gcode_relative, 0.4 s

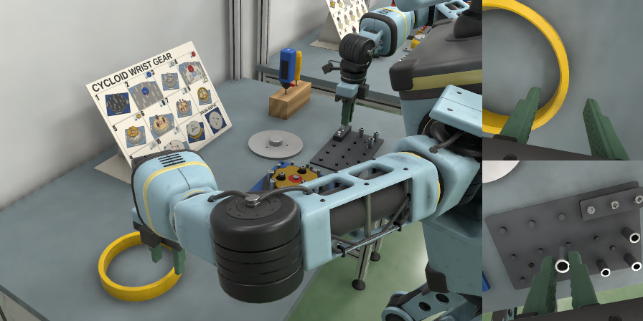R 364 -245 109, 0 -1 -100, 0 -100 1, 15. L 459 431 68, 1 0 -100, -100 0 -1, 47. Base. Camera 12 855 688, 46 -70 -54, -84 -54 0

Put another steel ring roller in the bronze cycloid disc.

T1 G91 G1 X25.0 Y69.0 Z1.5 A0.0 B0.0 C0.0 S0.0
